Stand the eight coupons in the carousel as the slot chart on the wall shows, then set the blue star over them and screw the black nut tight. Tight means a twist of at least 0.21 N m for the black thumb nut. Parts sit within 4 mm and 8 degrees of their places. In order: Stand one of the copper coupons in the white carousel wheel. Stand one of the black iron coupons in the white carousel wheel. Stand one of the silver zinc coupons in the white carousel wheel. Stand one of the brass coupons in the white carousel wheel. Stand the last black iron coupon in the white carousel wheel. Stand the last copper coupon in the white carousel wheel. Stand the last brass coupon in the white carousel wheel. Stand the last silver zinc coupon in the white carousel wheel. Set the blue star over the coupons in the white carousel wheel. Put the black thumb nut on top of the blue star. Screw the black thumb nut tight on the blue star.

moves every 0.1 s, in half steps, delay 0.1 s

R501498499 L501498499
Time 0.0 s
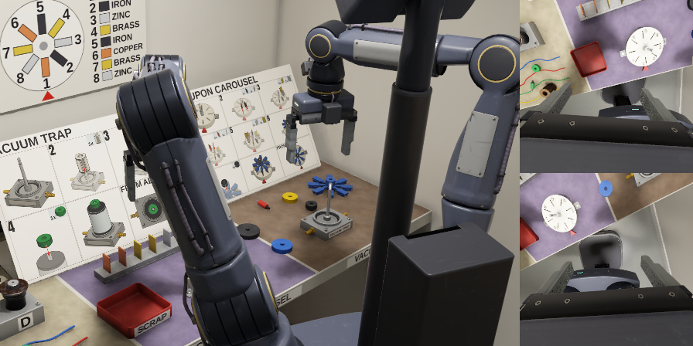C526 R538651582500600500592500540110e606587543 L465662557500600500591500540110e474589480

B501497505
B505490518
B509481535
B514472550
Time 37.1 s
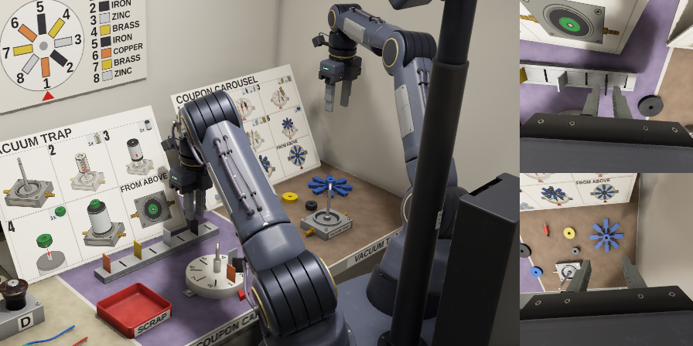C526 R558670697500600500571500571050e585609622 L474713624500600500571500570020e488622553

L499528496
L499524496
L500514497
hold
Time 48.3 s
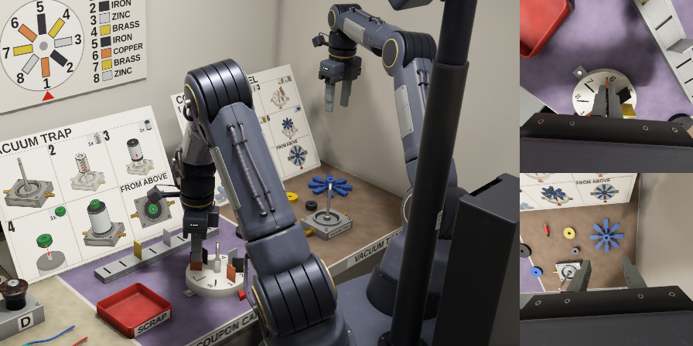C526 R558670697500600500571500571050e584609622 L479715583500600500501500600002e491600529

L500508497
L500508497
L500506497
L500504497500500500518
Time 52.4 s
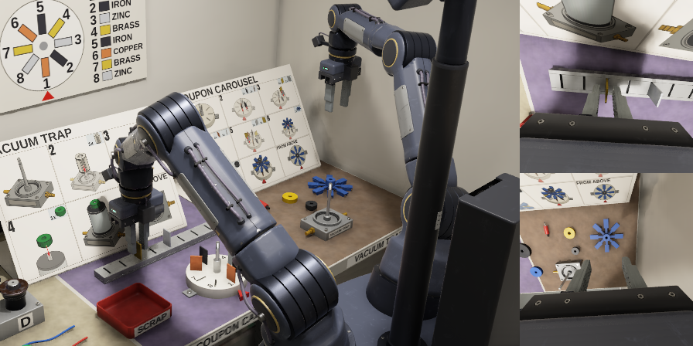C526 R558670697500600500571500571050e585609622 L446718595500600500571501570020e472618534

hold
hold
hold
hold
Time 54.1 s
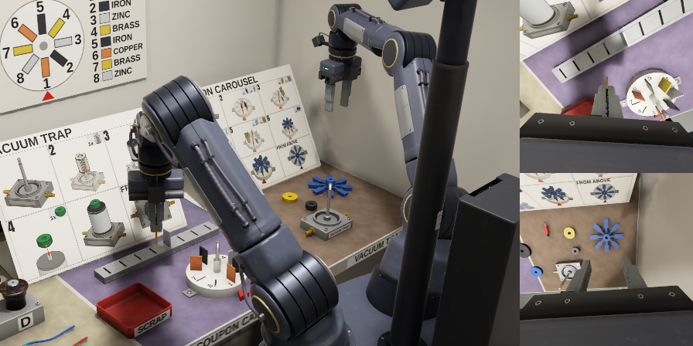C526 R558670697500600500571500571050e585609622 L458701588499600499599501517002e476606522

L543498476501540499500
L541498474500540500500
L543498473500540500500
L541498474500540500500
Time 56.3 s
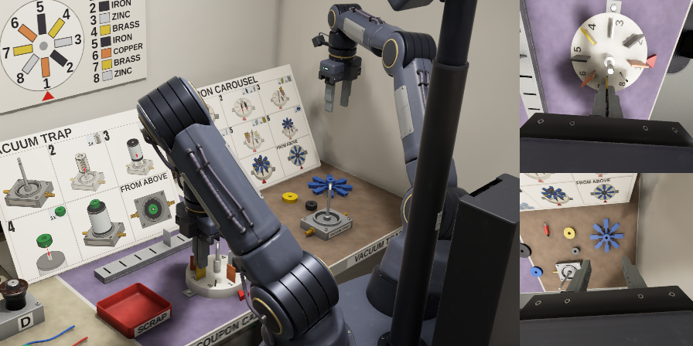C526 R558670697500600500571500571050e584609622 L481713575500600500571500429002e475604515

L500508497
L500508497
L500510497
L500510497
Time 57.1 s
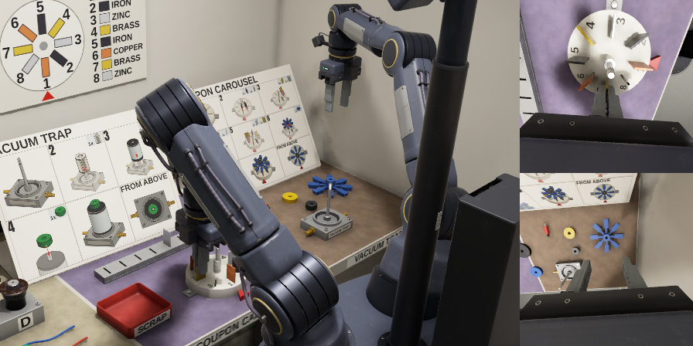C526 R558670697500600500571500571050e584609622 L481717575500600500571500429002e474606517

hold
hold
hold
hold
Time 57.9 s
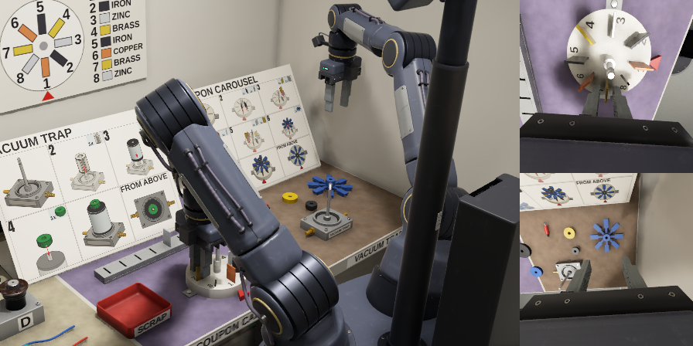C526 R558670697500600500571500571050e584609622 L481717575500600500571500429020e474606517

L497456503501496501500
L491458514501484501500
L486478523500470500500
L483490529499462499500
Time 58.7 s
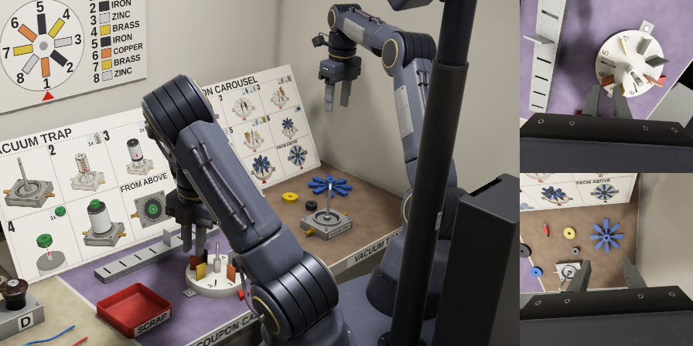C526 R558670697500600500571500571050e584609622 L477710583500600500590500456020e476605519

L481496527501460501500
L483498529500460500500
L481498530500460500500
L481500530500460500500
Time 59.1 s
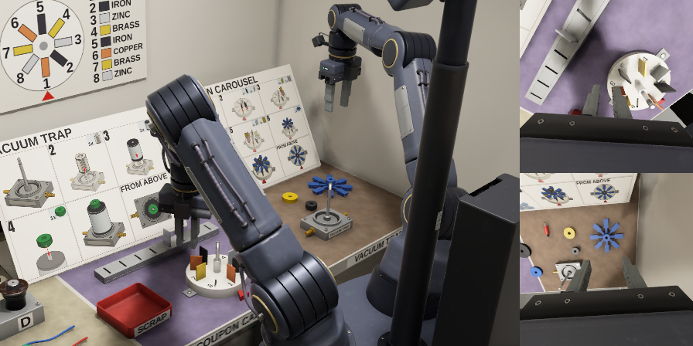C526 R558670697500600500571500571050e584609622 L473709589500600499599500485020e477606524

L480498529501458501500
L483498526501460501500
L481498527501458499500
L481500527501460499500
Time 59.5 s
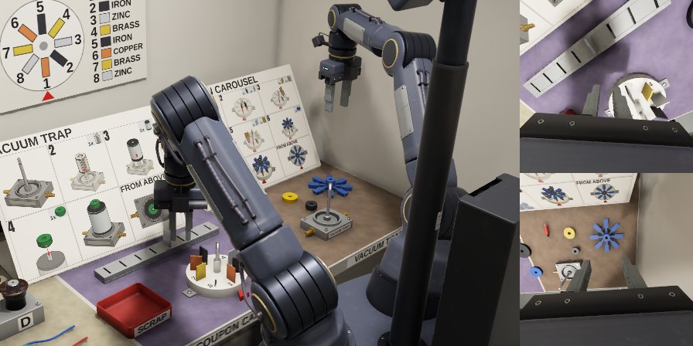C526 R558670697500600500571500571050e585609622 L469709595499600499599501514020e478609530

L480500529500458500500
L483500529500460500500
L483500529500460500500
L481502530501460501500
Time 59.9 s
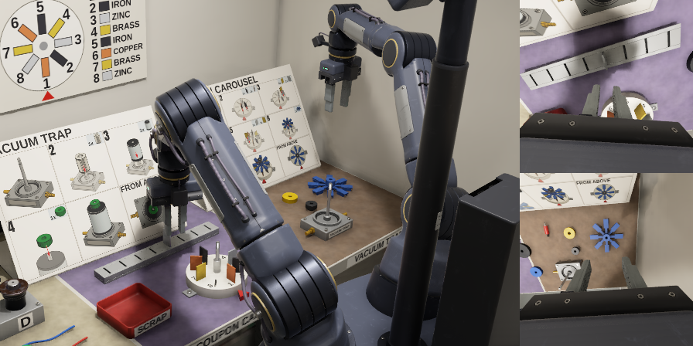C526 R558670697500600500571500571050e585609622 L465710602500600499590500543020e479612535

L481504527501460501500
L482510524500466500500
L486514520500474500500
L492510512500486500500
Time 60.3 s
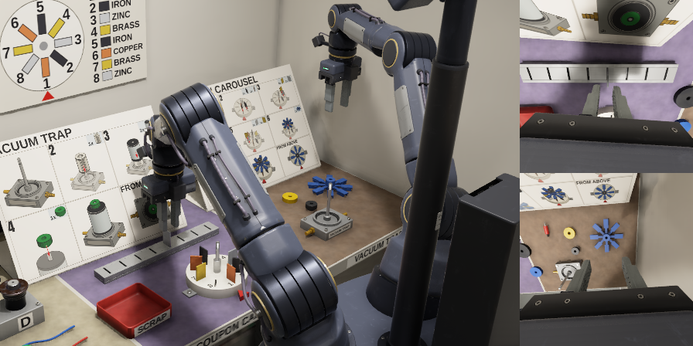C526 R558670697500600500571500571050e585609622 L461711608500600499575500566020e480616541

hold
hold
hold
hold
L500512497
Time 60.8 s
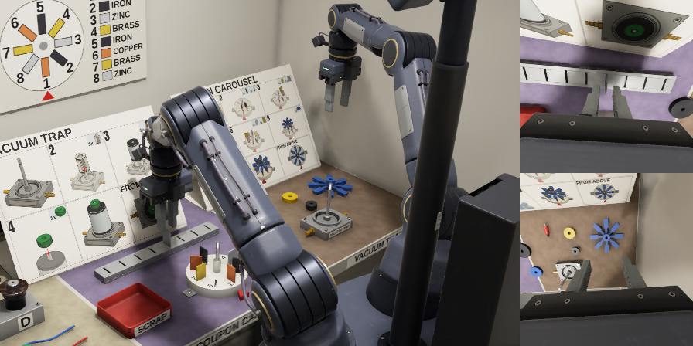C526 R558670697500600500571500571050e585609622 L460712610500600499571501570020e480618543

L499524496
L500530494
L500524497
L500514497
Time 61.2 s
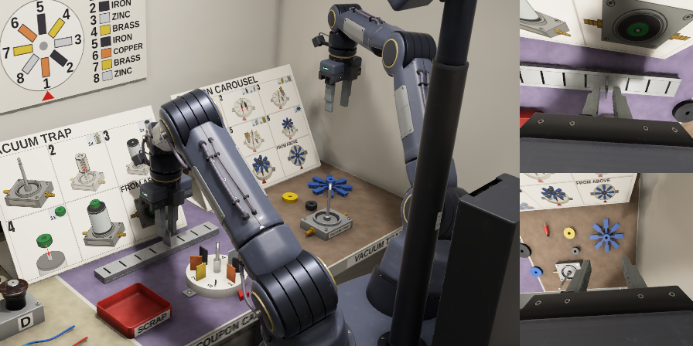C526 R558670697500600500571500571050e585609622 L460716609500600499571501570020e479619544

hold
hold
L500498497500500500480
hold
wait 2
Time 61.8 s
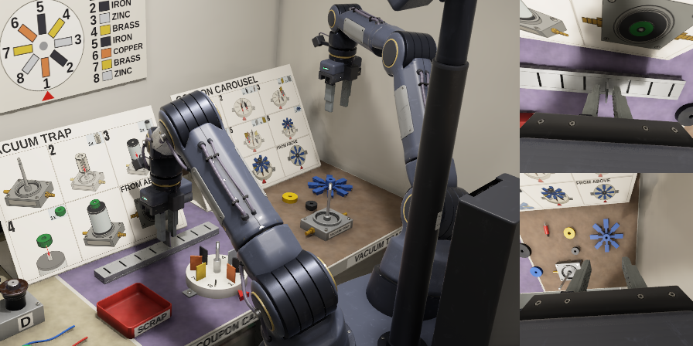C526 R558670697500600500571500571050e585609622 L460718609500600499571501570020e479620544

hold
hold
hold
hold
L500474497
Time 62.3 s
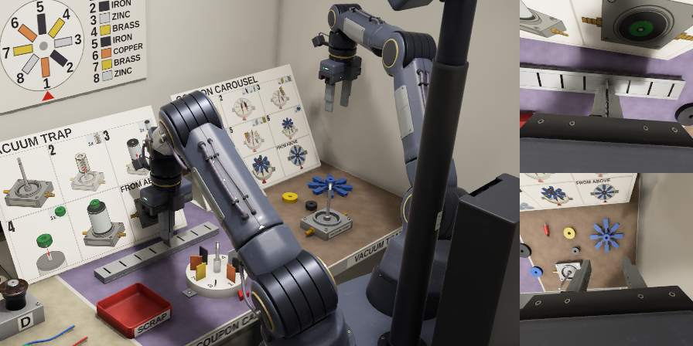C526 R558670697500600500571500571050e585609622 L460718609500600499571501570002e479620544

L503448495501504501500
L512424481501518501500
L528422462500532500500
L545438442500540500500e502446436
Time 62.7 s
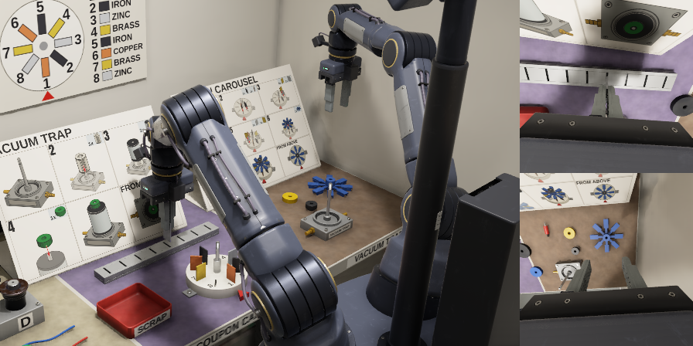C526 R558670697500600500571500571050e585609622 L461710608499600500574501567002e481615541

L557468425499540499500e504448432
L563488414499540499500
L567496413499540499500
L566498415500540500500
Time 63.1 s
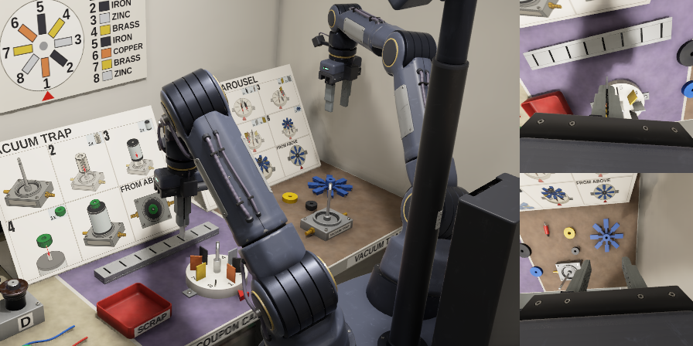C526 R558670697500600500571500571050e585609622 L472701594500600500590501543002e483604527

L566502415500542500500
L560518420500540500500
L554536428499538499500
L534548454499528499500
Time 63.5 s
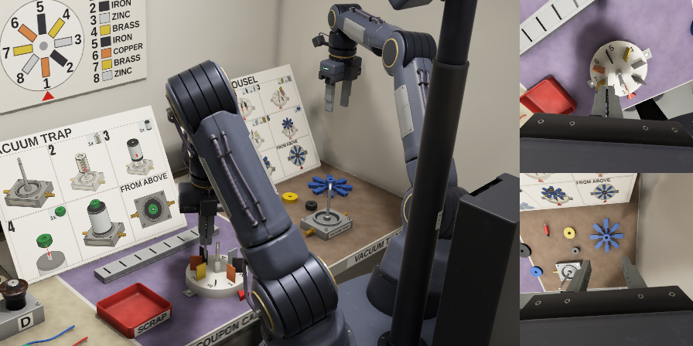C526 R558670697500600500571500571050e584609622 L485703577499600500599501515002e486597515

L517550477499518499500
L503532492500508500500
hold
hold
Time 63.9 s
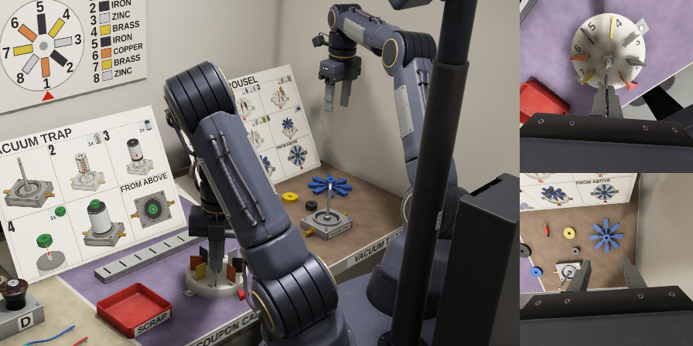C526 R558670697500600500571500571050e584609622 L490712571500600499600500500002e485598516

hold
L501500499
L500504500
L499506499
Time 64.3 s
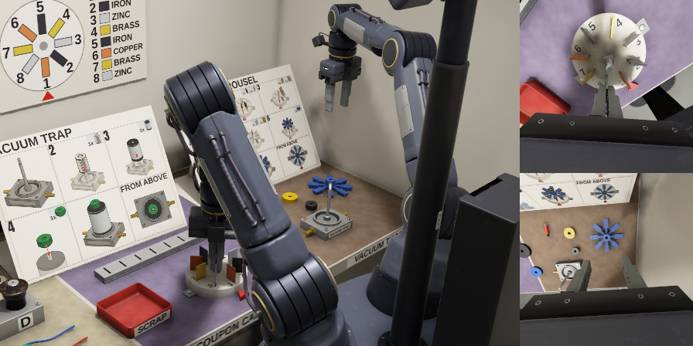C526 R558670697500600500571500571050e584609622 L490712571500600500600500500002e485598516

L499508499
L500508497
L501508499
L501508499
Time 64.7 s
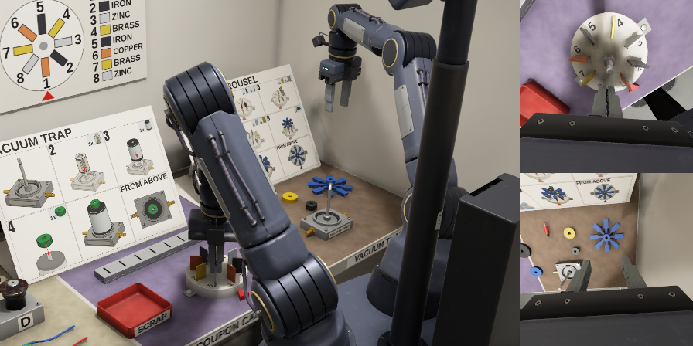C526 R558670697500600500571500571050e584609622 L490714572500600500600500500002e484598517

L500510497
L500510497
L500508497
L500506497
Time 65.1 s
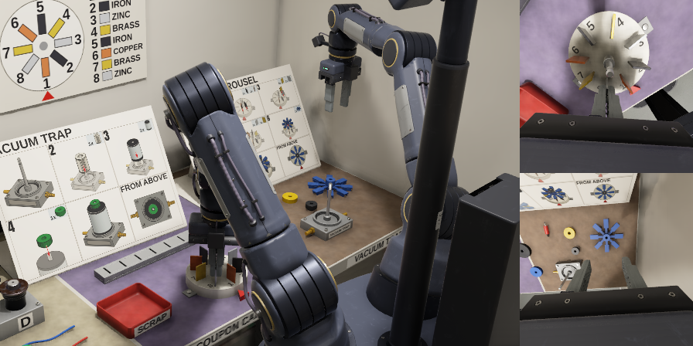C526 R558670697500600500571500571050e584609622 L490716572500600500600500500002e484599519

L500504497
L500504497500500500518
hold
hold
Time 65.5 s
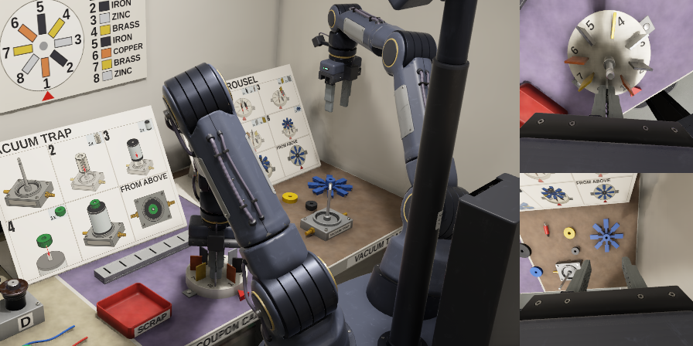C526 R558670697500600500571500571050e584609622 L490717572499600500600501500002e484600520

hold
hold
hold
hold
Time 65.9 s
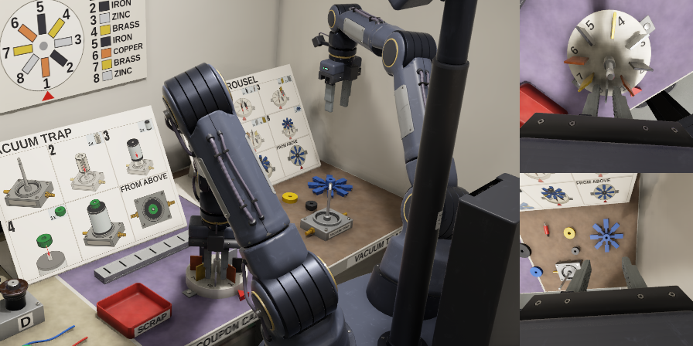C526 R558670697500600500571500571050e584609622 L490717572500600500600500500020e484600520

hold
R500520497 L500476497
R500548497 L500452497
R502580496 L497422497
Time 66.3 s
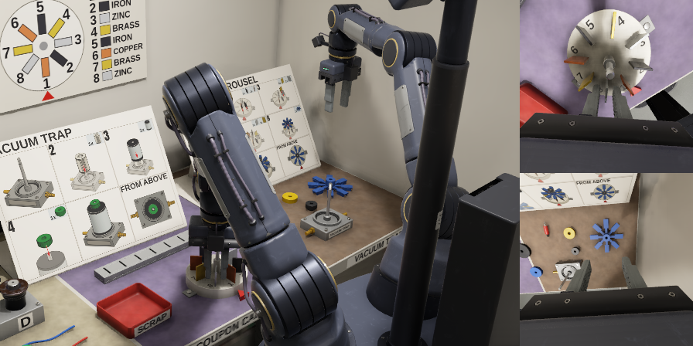C526 R558671697500600500571500571050e585609622 L490716571500600499600500500020e484599519

R500598497 L495406491
R500608497 L487398479
R500612497 L478402466
R500608497 L465418448
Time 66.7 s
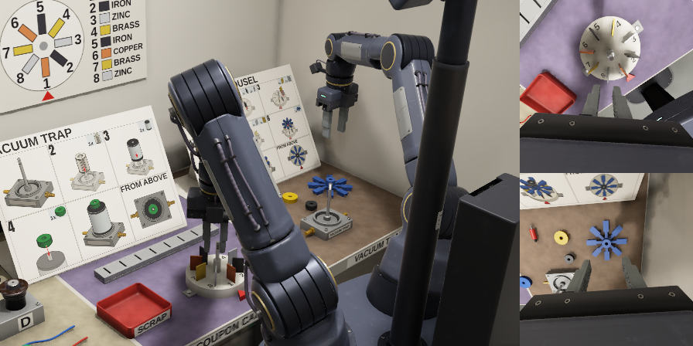C526 R558691697500600500571500571050e584612625 L488698570499600500600501500020e488593506

R500604497 L456434432
R500586497 L447458419
R500558497 L441476413
R501530499 L439486410
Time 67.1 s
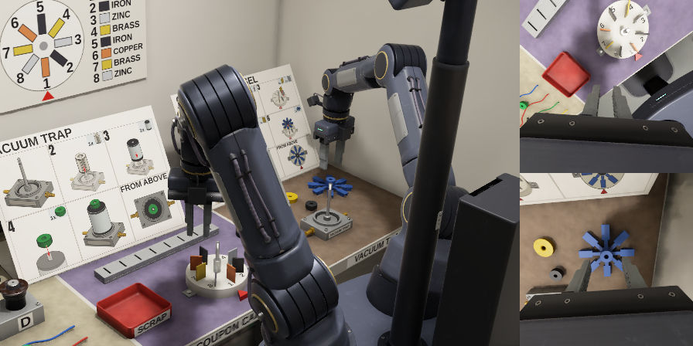C526 R558713697500600500571500571050e582619630 L480684557500600500600500500020e494590488

L437488408
L439490410
L441490413
R499498499 L453492429
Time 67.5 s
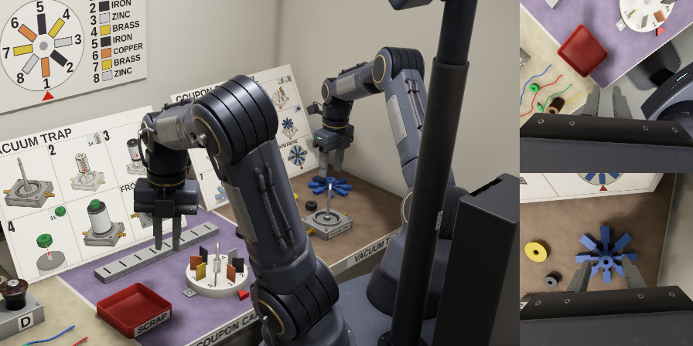C526 R558717697500600500571500571050e582621631 L467681539500600500600500500020e500589476

L466494450
L482496473
hold
L500498497
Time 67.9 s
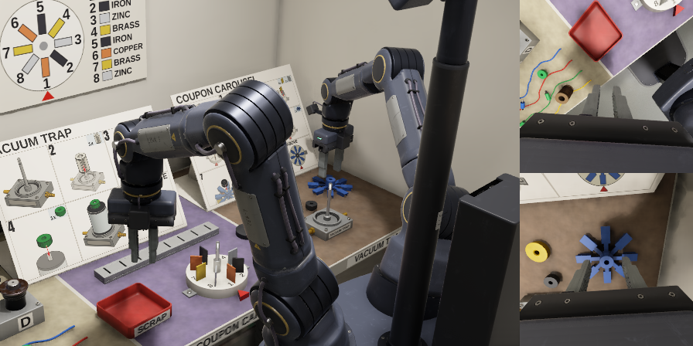C526 R558717697500600500571500571050e582621631 L460680528500600500600500500020e504589472

hold
R503500497500500500490
R505512493
R508524491
R506532492
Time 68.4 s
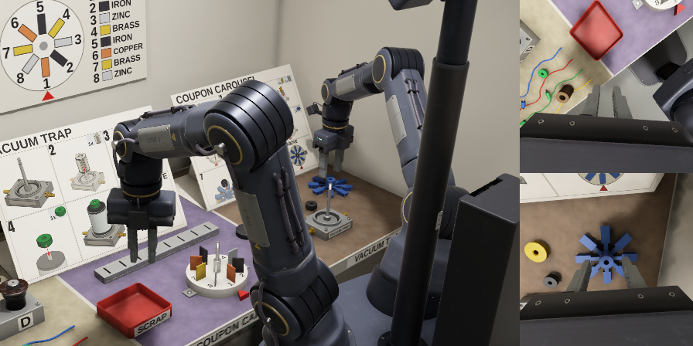C526 R558718696500600500571500571044e582621632 L460680528500600499600500500020e504589472

R504532496
R502522496
hold
hold
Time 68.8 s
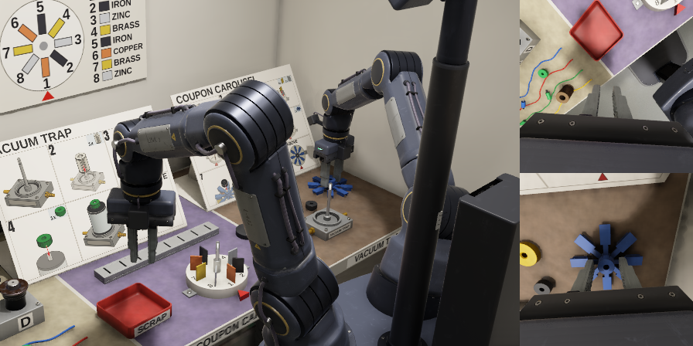C526 R559724695500600500571500571040e581623633 L460680528500600499600500500020e504589472

R501498499500500500460
hold
hold
hold
hold
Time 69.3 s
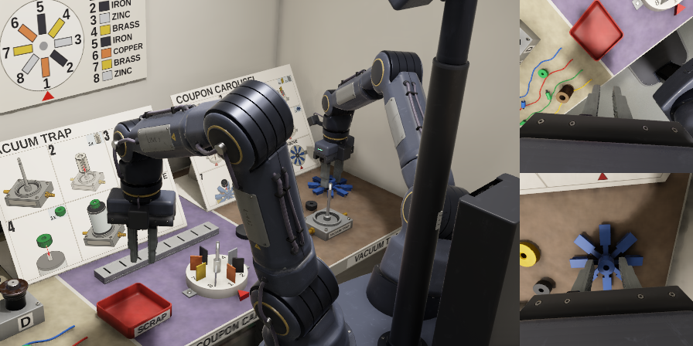C526 R559724695500600500571500571033e581623633 L460680528500600499600500500020e504589472

hold
hold
hold
R500472500
R501444499
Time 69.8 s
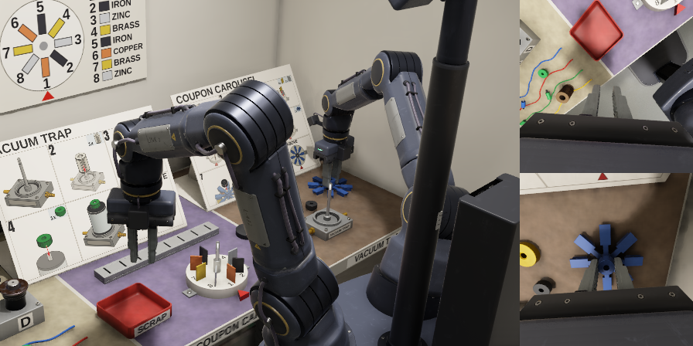C526 R559724695500600500571500571025e581623633 L460680528500600499600500500020e504589472

R500410497
R496392493
R492380488
R489384478
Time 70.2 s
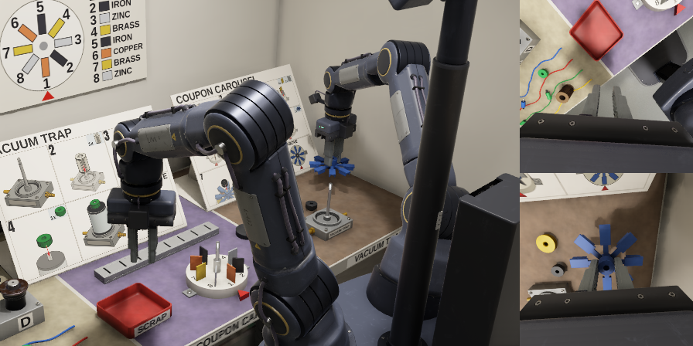C526 R559705695500600500571500571025e583616628 L460680528500600499600500500020e504589472

R476400457500498500500
R461420435
R448454415499498499500
R443482403
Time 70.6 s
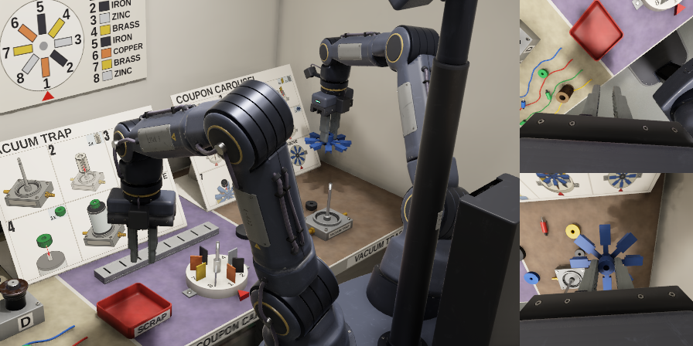C526 R553687685500600500570500571025e585606619 L460680528500600499600500500020e504589472

R439498399
R438498397
R439498399500498500500
R439498399
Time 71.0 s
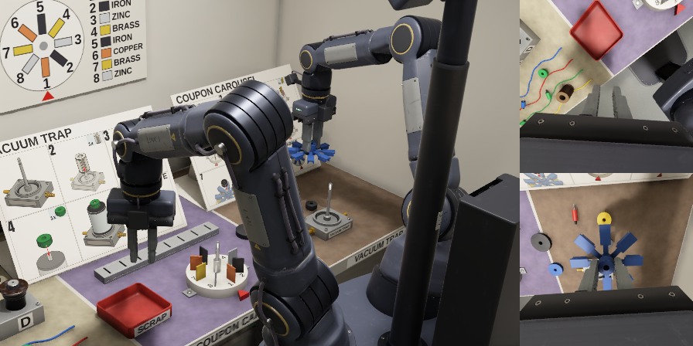C526 R540686665500600500570500571025e585598609 L459680528500600499600500500020e504589472

R439498399
R437498396
R438498397499498501500
R438498397
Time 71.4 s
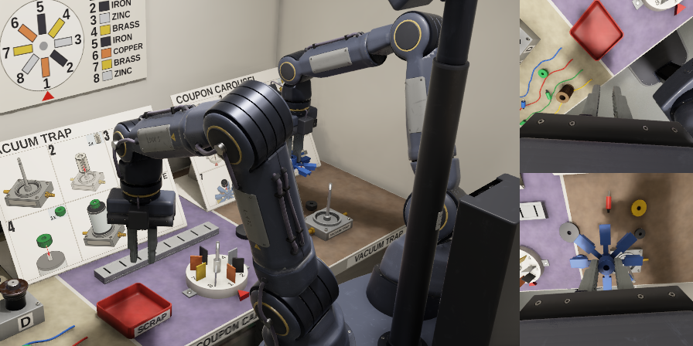C526 R527686643500600500569499572025e584594601 L459680528500600499600500500020e504589472

R441498400
R438498397
R438498397500498500500
R438498397e461498468
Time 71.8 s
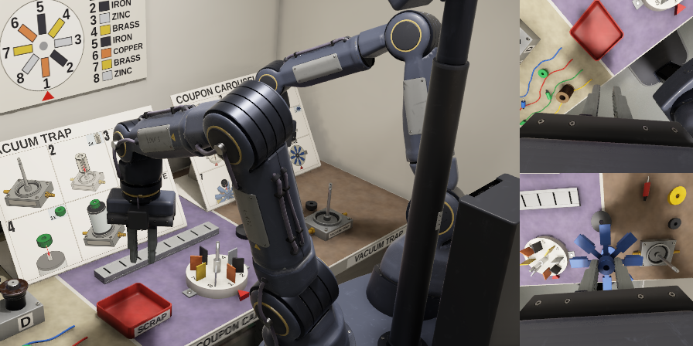C526 R514686623500600500569500573025e580592596 L459680528500600499600500500020e504589472

R438500397e457500466
R439498401e455502468
R441498400499498501500
R442502402
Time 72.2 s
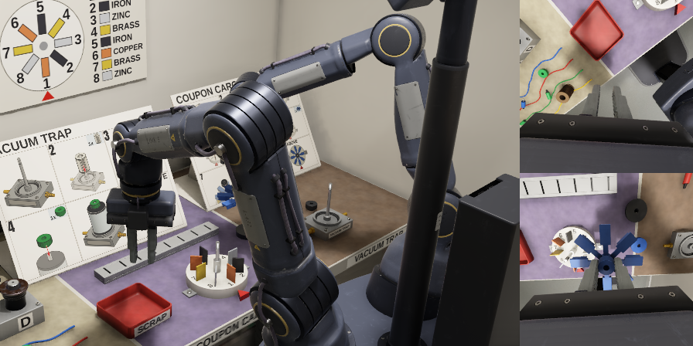C526 R501686602501600500568499573025e571592589 L459680528500600499600500500020e504589472

R445522407
R454544421
R470554449
R489552478
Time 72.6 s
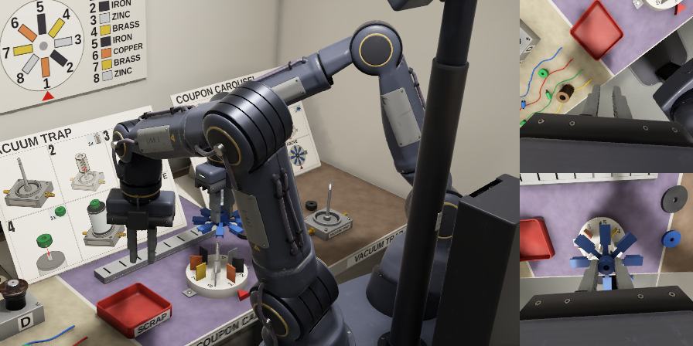C526 R490693583500600500568500574025e558595582 L459680528500600500600500500020e504589472

R500532497
hold
hold
hold
hold
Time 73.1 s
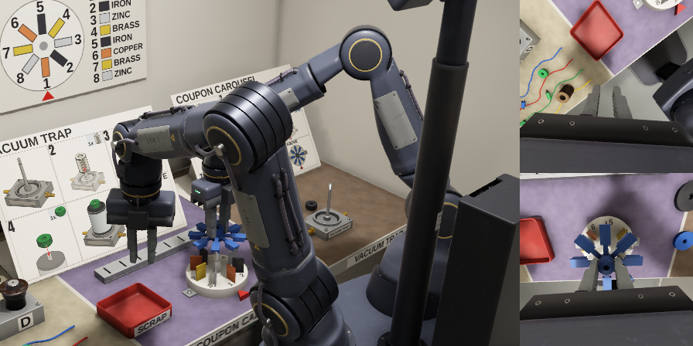C526 R490698583500600500568500574025e556597582 L459680528500600500600500500020e504589472

hold
R504498502
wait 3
R503500500
R504502502500498500500
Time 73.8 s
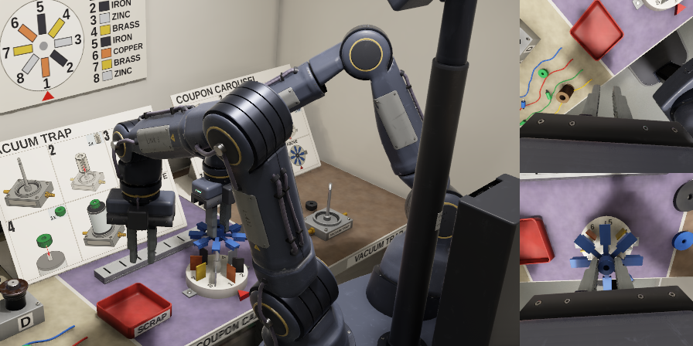C526 R490698583500600500568500574025e556597582 L459680528500600500600500500020e504589472

R504506502
R503508500
R503508500
R503510500
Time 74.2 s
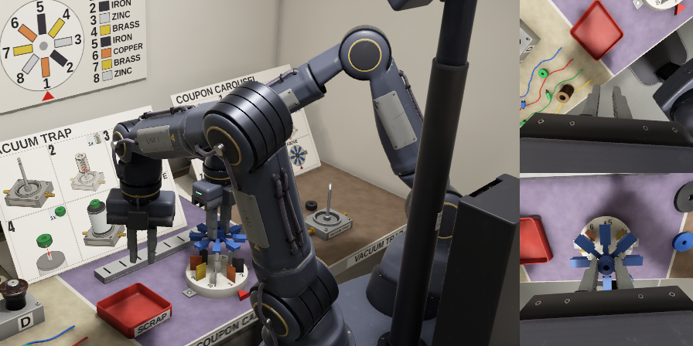C526 R490699583500600500567500574025e555597582 L459680528500600500600500500020e504589472

R503510500
R503510500
R503510500
R503510500
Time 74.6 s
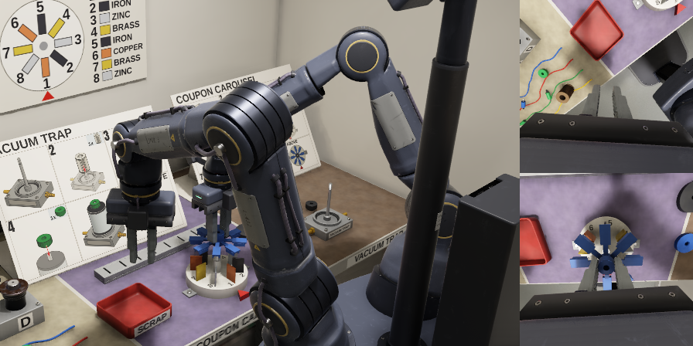C526 R490701583500600500567500574025e554598582 L459680528500600500600500500020e504589472

R503510500
R503510500
R503510500
R503510500
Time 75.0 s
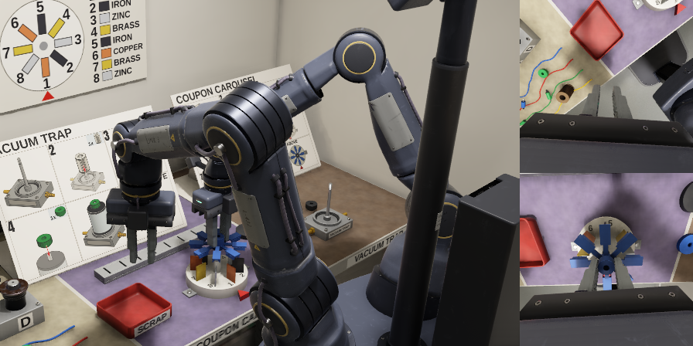C526 R490704583500600500567500574025e553598583 L459680528500600500600500500020e504589472

R503510500
R503510500
R503510500
R503510500
